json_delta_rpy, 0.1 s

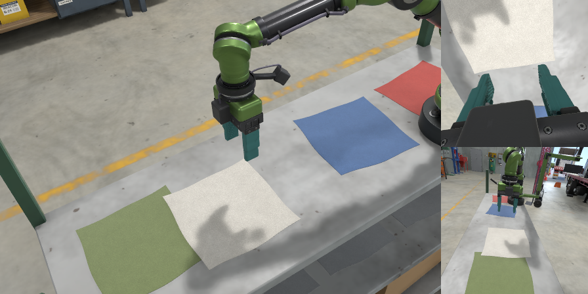R 540 -115 156, -1 0 -100, -1 -100 0, 63. Camera 851 430 724, -32 -66 -67, -86 51 -9

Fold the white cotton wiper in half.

{"arm": {"position": {"x": 13.6, "y": 4.8, "z": -20.7}}}
